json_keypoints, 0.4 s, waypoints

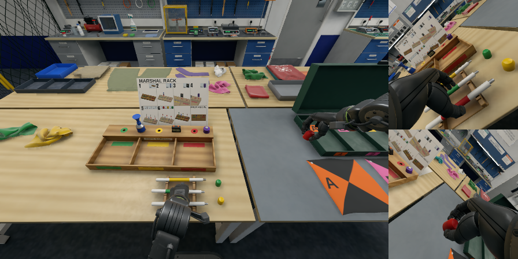R 467 -399 277, 0 0 -100, 100 4 0, 18, tips 13 23 104, 20 53 105, 5 54 105, -9 36 47, -19 35 43. L 323 32 71, 2 -3 -100, -100 -3 -2, 47, tips 13 -11 105, 18 -71 105, 4 -72 106, -10 -69 102, -23 -68 92. Base. Head 0 45. Camera 133 -3 638, 71 0 -71, 0 -100 0
{"right": {"points": [467.6, -399.2, 396.6, 448.2, -400.0, 276.7, 485.9, -398.6, 276.5], "thumb": [12.8, 23.3, 104.3], "index": [20.0, 53.3, 104.7], "middle": [4.9, 54.0, 104.7], "ring": [-8.8, 36.4, 46.6], "little": [-18.7, 35.3, 42.7]}, "left": {"points": [320.9, 35.5, 191.3, 289.2, 30.5, 70.9, 356.6, 32.8, 71.9], "thumb": [12.9, -11.4, 104.8], "index": [17.7, -71.2, 105.4], "middle": [3.7, -71.5, 105.6], "ring": [-10.4, -69.3, 102.1], "little": [-23.2, -67.8, 91.7]}, "base": [0.0, 0.0, 0.000], "head": [-0.001, 0.786]}

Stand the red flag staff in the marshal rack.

{"right": {"points": [467.8, -398.6, 396.5, 456.0, -399.2, 276.6, 478.6, -398.3, 276.5], "thumb": [14.0, 39.1, 99.2], "index": [19.2, 48.5, 103.6], "middle": [4.7, 45.3, 101.2], "ring": [-8.9, 36.6, 46.3], "little": [-18.3, 35.3, 42.8]}, "left": {"points": [321.6, 35.9, 191.0, 297.5, 31.2, 70.7, 349.7, 32.9, 71.5], "thumb": [12.8, -16.8, 104.7], "index": [17.4, -62.6, 105.6], "middle": [3.7, -61.7, 105.6], "ring": [-10.4, -60.8, 102.1], "little": [-23.2, -63.1, 91.6]}}
